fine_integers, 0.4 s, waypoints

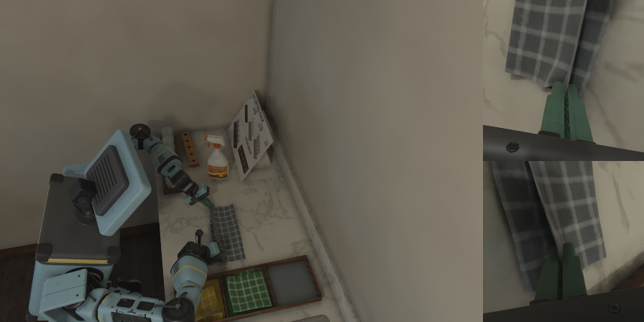R 550 -51 25, 65 28 -71, 74 -3 67, 2. L 541 209 26, 57 -23 -79, -81 3 -59, 2. Base. Camera 440 -845 1396, 16 68 -71, 98 -22 1
54993,-5148,2531,17928,19454,10032,189,54094,20888,2577,-18226,20329,-8399,188,0,0,0

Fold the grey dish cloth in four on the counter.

55352,-5201,2934,17909,19452,10048,1589,54620,20895,2929,-18226,20329,-8399,1588,7,-14,-1
